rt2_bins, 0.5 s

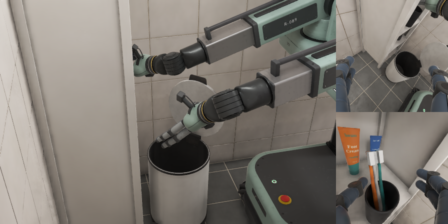R 750 -271 718, 66 -68 -33, -61 -73 30, 86, tips 0 -52 145, 12 51 147, -12 51 147. L 626 113 725, 33 -68 -66, -73 -62 28, 126, tips 0 75 145, 12 -74 147, -12 -74 147. Camera 854 1082 1448, -16 -81 -57, -98 21 -1

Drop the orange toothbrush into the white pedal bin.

0 128 128 128 128 128 128 115 128 128 128 128 112 127 128 112 127 128 128 128 128 128 128 0 128 128 128 128 128 128 128 128 128
